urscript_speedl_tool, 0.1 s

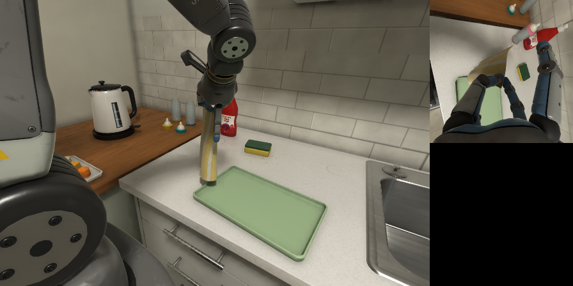R -3 147 510, -12 72 68, 99 0 17, 0, tips 0 -4 123, 75 0 122, 0 7 125, -83 0 119. Camera 384, 1 43 90, 100 -2 0

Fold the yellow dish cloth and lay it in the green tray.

speedl(in_tool([-0.131, 0.129, 0.016, 0.12, 0.22, 0.22]), a=5)
rq_move(255)
set_thumb([0.000, 0.000, 0.000])
set_index([0.000, 0.000, 0.000])
set_middle([0.000, 0.000, 0.000])
set_ring([0.000, 0.000, 0.000])
